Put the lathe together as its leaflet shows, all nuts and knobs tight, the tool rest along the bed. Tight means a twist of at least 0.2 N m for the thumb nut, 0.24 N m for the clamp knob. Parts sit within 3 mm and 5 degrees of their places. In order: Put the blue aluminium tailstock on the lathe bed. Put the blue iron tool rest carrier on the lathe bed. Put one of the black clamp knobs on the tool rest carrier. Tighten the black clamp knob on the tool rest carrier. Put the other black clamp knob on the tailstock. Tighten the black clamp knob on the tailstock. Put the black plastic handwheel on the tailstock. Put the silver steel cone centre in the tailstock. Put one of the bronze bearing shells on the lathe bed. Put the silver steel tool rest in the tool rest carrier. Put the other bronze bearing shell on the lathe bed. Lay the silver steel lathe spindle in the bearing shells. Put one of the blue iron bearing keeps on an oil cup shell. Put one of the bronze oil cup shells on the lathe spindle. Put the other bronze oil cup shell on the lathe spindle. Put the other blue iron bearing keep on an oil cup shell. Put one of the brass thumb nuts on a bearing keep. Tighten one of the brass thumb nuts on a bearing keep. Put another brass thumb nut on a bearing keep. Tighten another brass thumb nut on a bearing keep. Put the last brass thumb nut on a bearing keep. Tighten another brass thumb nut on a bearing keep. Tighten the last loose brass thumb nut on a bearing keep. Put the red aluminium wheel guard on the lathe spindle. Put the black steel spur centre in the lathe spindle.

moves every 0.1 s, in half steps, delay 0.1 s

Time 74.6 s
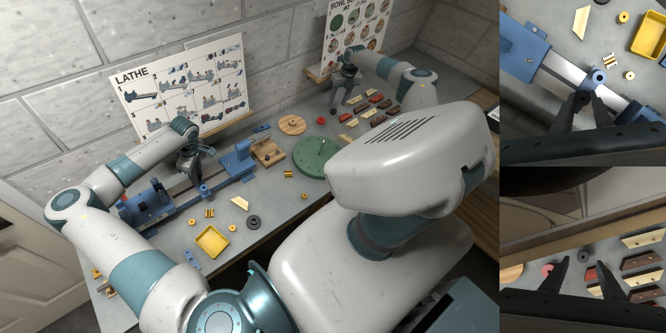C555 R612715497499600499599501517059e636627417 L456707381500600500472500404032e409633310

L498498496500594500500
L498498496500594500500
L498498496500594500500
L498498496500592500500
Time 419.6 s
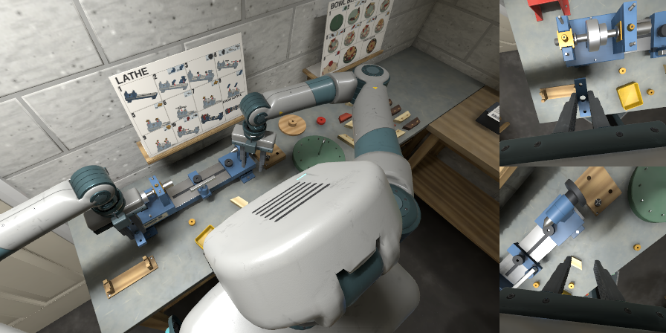C555 R510686381499600500597501477050e589616405 L421683320501600500582499557023e364615257

R608556487498464499500 L457452534
R610560486498466499500 L456458539
R608560485500466497500 L455468546e502478513
R608562485501466498497 L453476549
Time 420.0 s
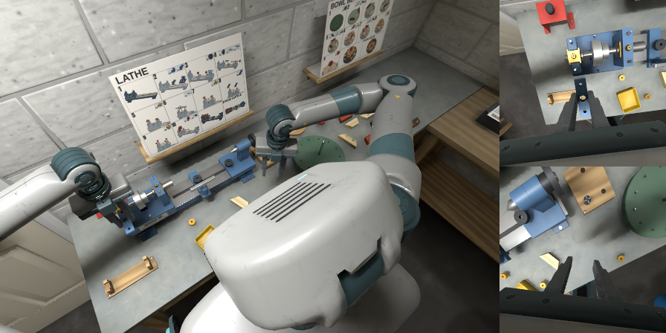C555 R527695379499600500600501498046e608620398 L414676326501600500582500558023e364611257

R605564485500466500507 L454486553
R605566485500466500500 L456494554
R605566485500470500500 L457498556
R602566485500476500500 L459502554
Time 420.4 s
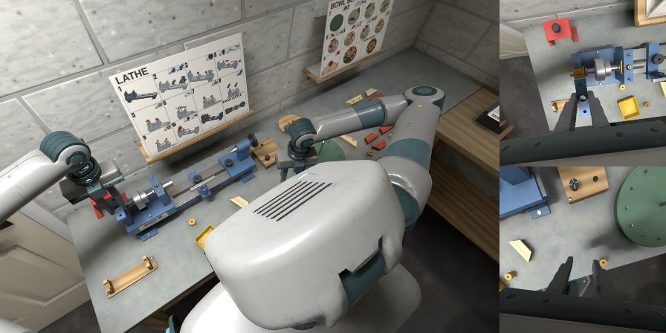C555 R545706377500600500598500518043e625621389 L406674335501600499582500558023e365609260

R590566487500486500500 L466514542
R573566489501492498503 L475526529
R545556494 L487530512
R521546494501500498496 L493526505
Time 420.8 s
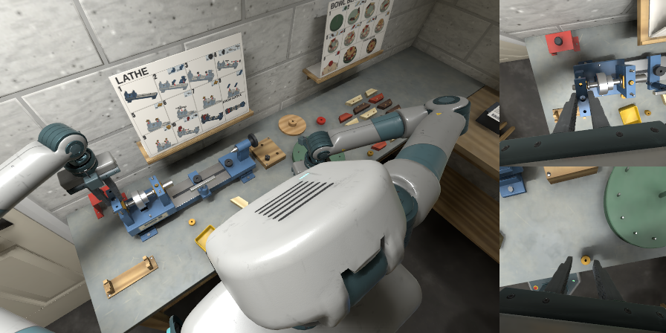C555 R559718376500600500597500526046e638621379 L401677342501600500582500558023e366610265

R505526497 L498514499
hold
hold
hold
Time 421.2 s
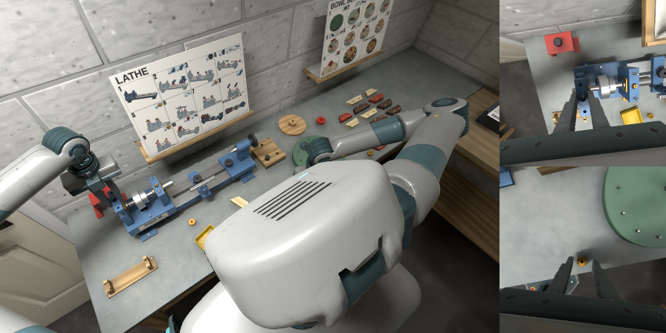C555 R561722375500600500597500526042e639622378 L401680343500600500582500558023e366612265

hold
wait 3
R497498497 L500498497
L498498496
R497498497
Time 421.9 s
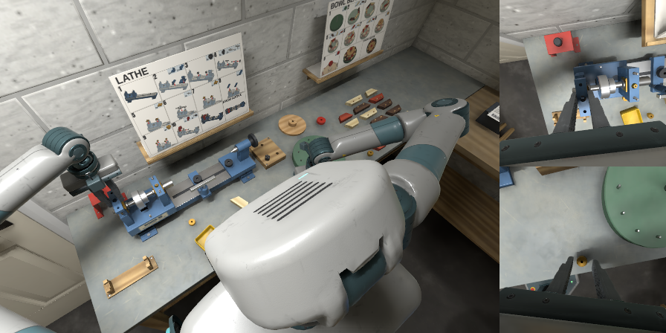C555 R561722375500600500597500526042e639622378 L401680343500600500582500558023e366612265

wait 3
R500500497 L500498497
L498500499
R501502496500500500503 L498504499
R501504496 L498506499
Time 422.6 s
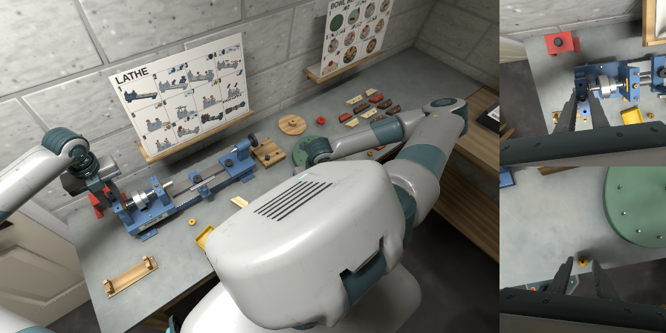C555 R560723375500600500597500526042e639623378 L400680343500600500582500558023e366612265

R501504496 L498508499
R501506496502500501495 L498508499
R501506496 L500508497
R501506498 L501510498
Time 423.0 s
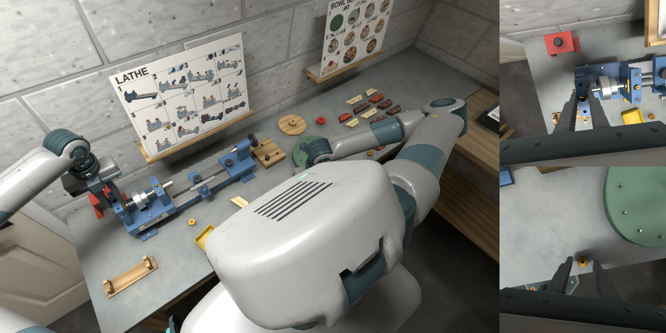C555 R560724375500600500597500526040e638623378 L400682343500600500582500558023e366613265

R501504498 L501510498
R501504498 L500510497
R501504498 L500508497
R500506497500500500503 L500508497
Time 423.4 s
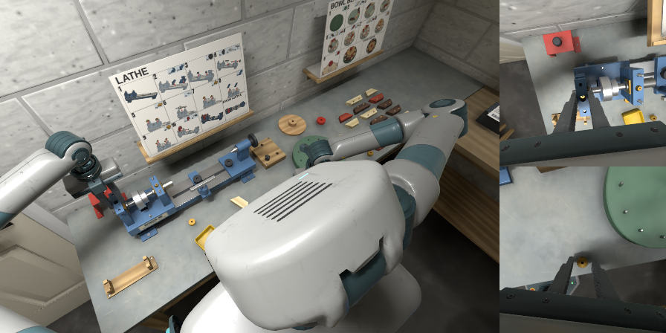C555 R560725375500600500597500526040e639623378 L400684343500600500582500557023e366614265

R500504497 L500510497
R500506497500500500495 L500510497
R498504499 L500510497
R498506499 L500510497
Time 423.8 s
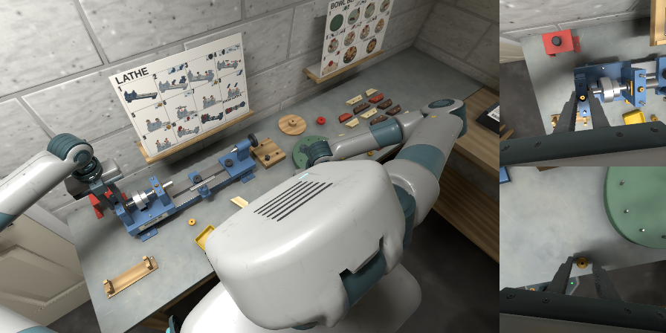C555 R561726375500600500597500526038e638624378 L400685343500600500582500558023e366615265

R498504499 L500508497
R500504497 L500508497
R500504497 L500506497
L500504497
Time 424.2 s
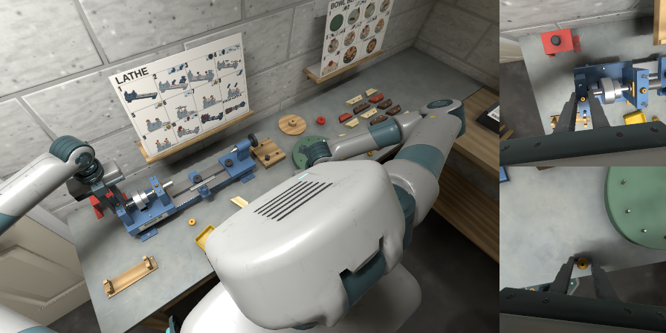C555 R560727375500600500597500526038e638624379 L400687343500600500582500558023e366616265

L500502497
hold
hold
R500500497500500500494 L500502497500500500515
R500500500500500500462 L500502497500500500514
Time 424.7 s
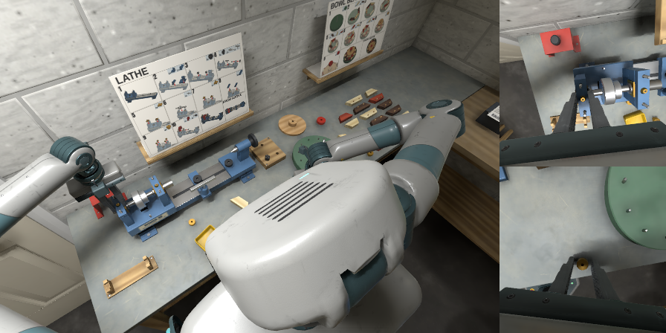C555 R560728375500600500597500526038e638625379 L400688343500600500582500558023e366617265

hold
hold
hold
hold
hold
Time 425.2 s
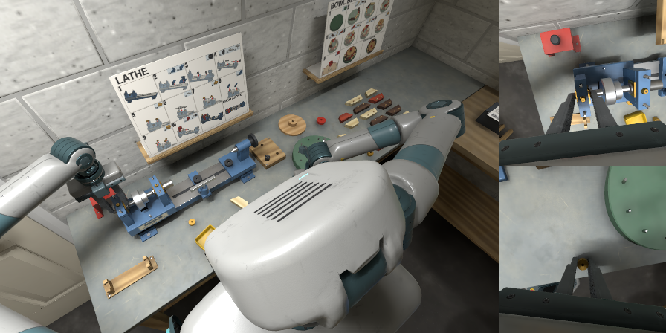C555 R560728375500600500597500526024e638625379 L400688343500600500582500558037e366617265

R500500497
R500496497e503508500 L500496497
R500480497 L500482497
R497458497500498500500 L503466497
R481432507500496500500 L508442494
R462416517500494500500 L517434483
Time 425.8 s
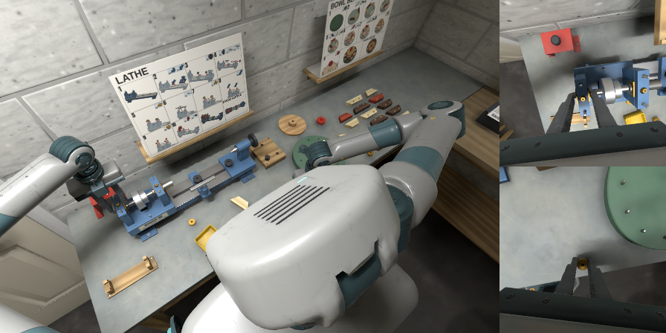C555 R560725375500600500597500526024e639625378 L400686343500600500582500558037e366617265

R436414535500490500500 L535446469
R421418546500488500500 L552468455500500500504
R412424551498486499500 L564490447
R409426551500484500500 L567500444500500500497
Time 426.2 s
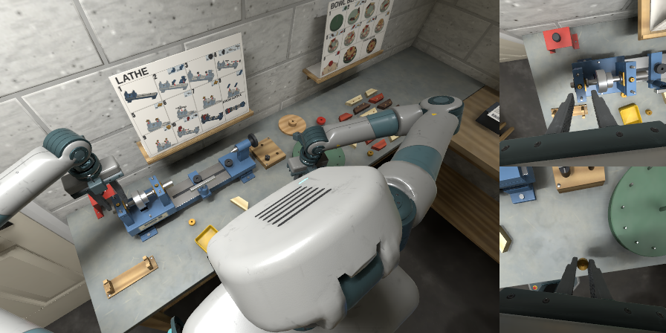C555 R552712380499600500595501531024e634623382 L405678339500600500582500558042e365613264

R407426547501484498500 L569504441e497500492
R405428543501484498500 L569504438
R404428539501484498500 L573506439
R403428533500480500500 L575510446
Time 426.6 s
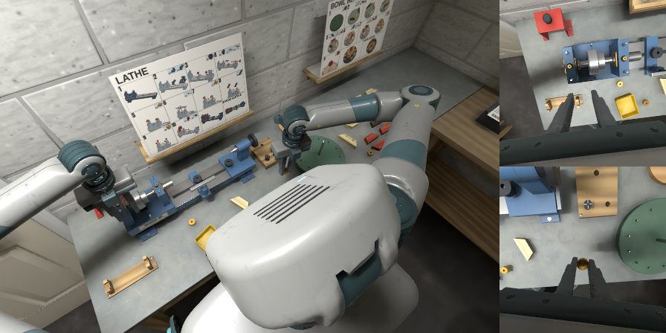C555 R537700388500600500592500539024e621622392 L416678330500600501582500558039e365613262

R401428523502478501500e401474547 L578518461
R398428515502476501500 L580524477500500500504
R396428508502476501500 L582530491
R394430504500476500500 L582534502
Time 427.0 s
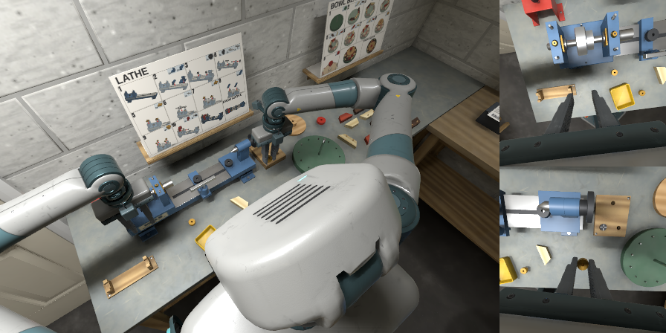C555 R521689393500600500587500549024e605618400 L428681324499600501582500558043e366615266

R391432501500476500500 L582538509e531526574
R386438497500474500500e379472528 L579538512
R384450488502472501500 L579538512
R380462477502468501500 L582536512501502498503
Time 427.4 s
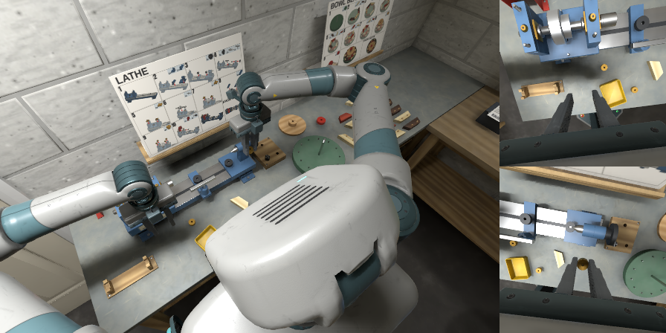C555 R503678394500600500579500561024e586614405 L442687325499600500582500558043e371619278

R380476465502466501500 L582540512
R380486458500466500500 L580542514501500498495
R379494454500468500500 L579542515
R379498454500468503500 L579540515
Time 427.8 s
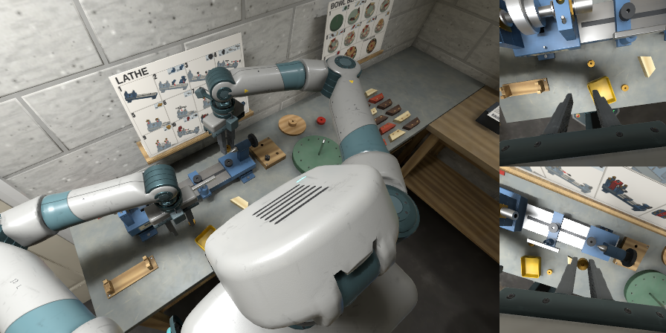C555 R483673390501600500566499575024e565611407 L455693327499600501582500557041e379624290

R379498457500468503500e372496483 L581540517
R380498458500466503500 L579540515
R380496458502466501500 L581540517
R382496457502466501500 L581540517
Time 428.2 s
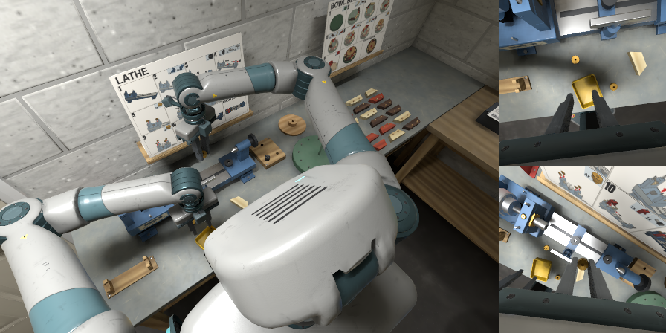C555 R463673383501600500551500586024e544610405 L468701330500600500582500558041e389631302

R380496455502468501500 L577542521
R380496452502468501500 L573546528
R380498450500468503500 L568548535
R385504449500470503500 L562550538e559532535
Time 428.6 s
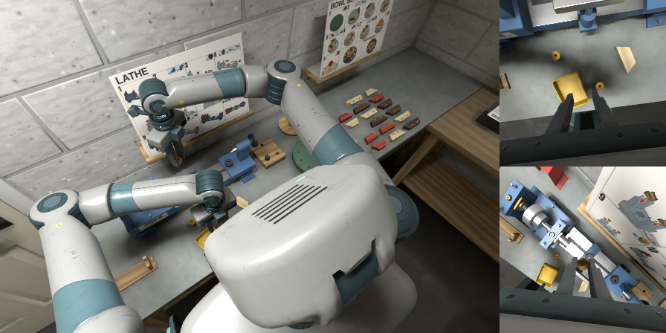C555 R443673376501600500534500594024e524610399 L480708334500600500582500558041e400638311

R400514451500476503500 L548554530
R420526458502482501500 L533554520
R450532473502488501500 L518548510
R476532488 L509536502
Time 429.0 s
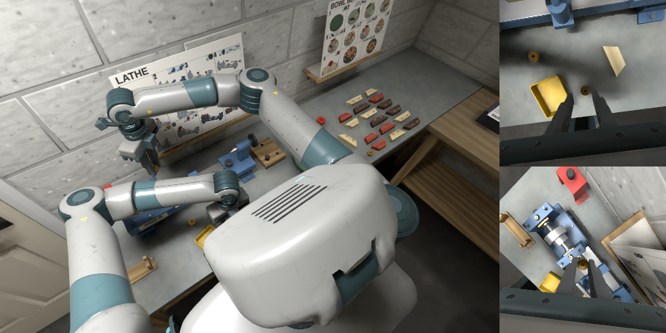C555 R426675368501600499520500598024e507611390 L489717340500600500582500558041e409643315

R495522496 L504520501
hold
R503502500
hold
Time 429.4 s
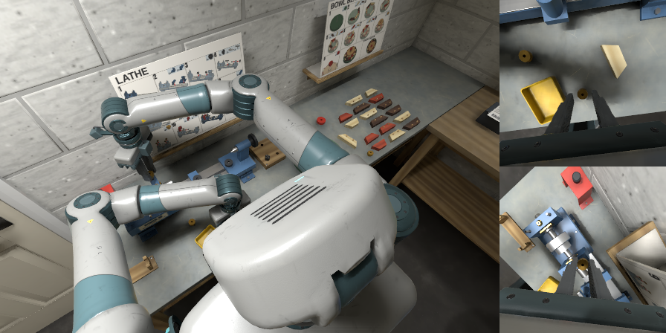C555 R423679367500600500517500599024e505613388 L490722340500600501582500558041e410646315

hold
hold
hold
hold
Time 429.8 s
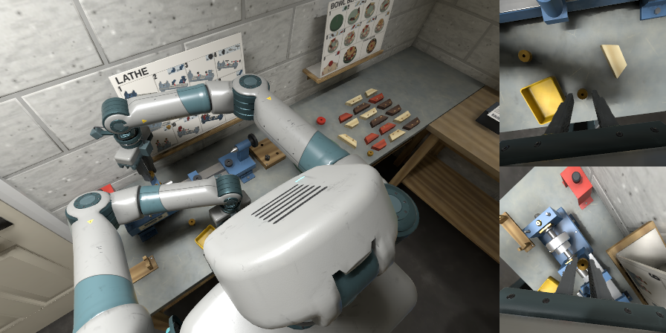C555 R423680367500600500517500599024e505614388 L490722340500600501582500558041e410647315

R504498498
L503498500
hold
R503498497
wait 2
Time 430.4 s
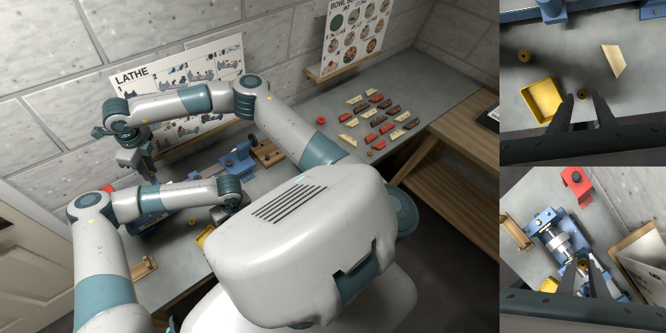C555 R423680367500600500517500599024e505614388 L490722341500600501582500558041e410647315

L500500497
R500496500
L498502499
R499498502 L498504499
L498506499
R500502500 L500506500
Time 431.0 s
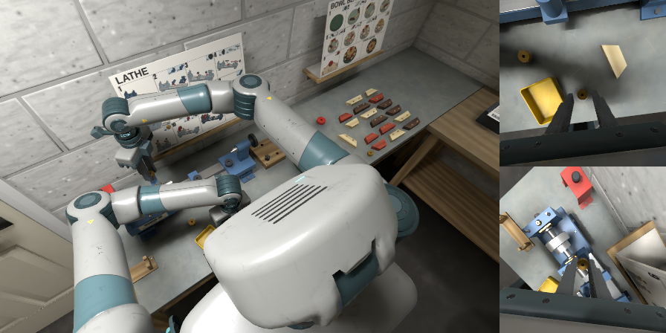C555 R423679367500600500517500599024e505613388 L490722341500600501582500557041e410647315

R501502498 L501506498
R503504497 L501506498
R503504497 L501508498
R503504497 L501508498
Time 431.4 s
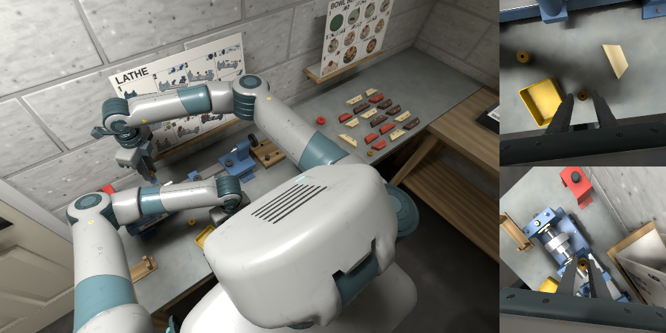C555 R423680367500600500517500599024e505614388 L490723341500600501582500557041e410648315

R501504498 L498506499498502499503
L500506497
R501504498 L500506497
R501504498 L501508498500500500500
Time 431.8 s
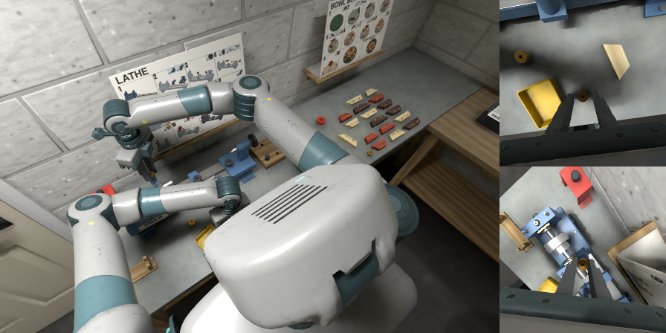C555 R423681367500600500517500599024e505614388 L489725341500600500582500557041e410648314

R503504497 L501506498500500500503
R501504498 L501506498500500500503
L500506497500500500495
R501504498 L500508497
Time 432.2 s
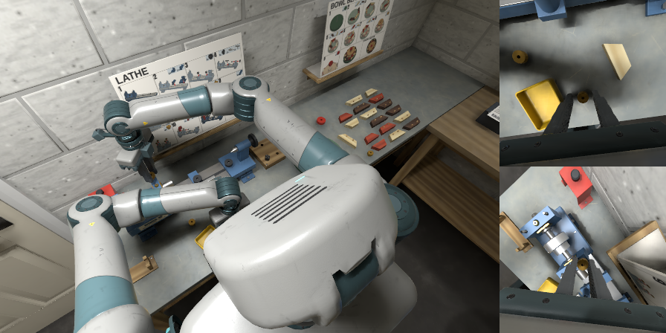C555 R423682367500600500517500599024e505615388 L489726341500600500582500557044e410649314

L500506497
R501504498 L501506498
hold
R501498498 L501498498
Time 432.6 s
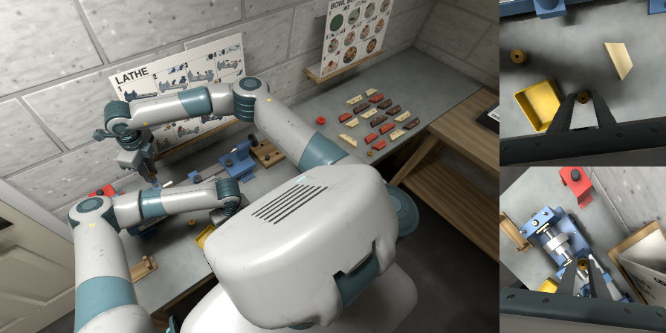C555 R423682367500600500517500599024e505615388 L489727340501600500582500557039e410650313

hold
hold
hold
hold
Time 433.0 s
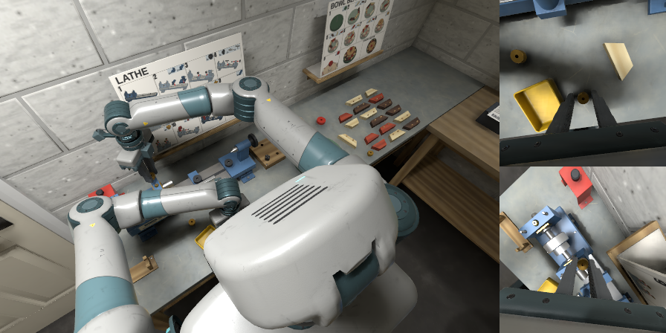C555 R423682367500600500517500599024e505615388 L489727340500600500582500557039e410650313

hold
R501498498502500501505
hold
hold
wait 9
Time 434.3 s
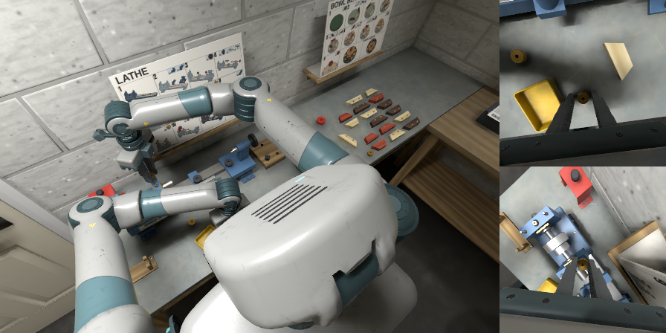C555 R423682367500600500517500599024e505615388 L489727340500600500582500557039e410650313

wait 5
R501498498500504500500
R501498498500516500500
R501498498500528500500
R501498498500536500500
R501498498500538500500
